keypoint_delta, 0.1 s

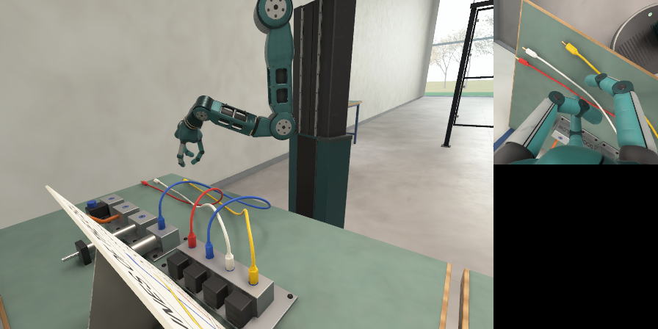R -245 270 929, -23 96 17, 69 28 -66, 38, tips 0 29 106, 23 13 152, -23 13 152. Base. Camera 387, -1 30 95, 100 4 0

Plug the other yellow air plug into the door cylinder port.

R499524514490488514484495525i501500500m500500500 B500500500
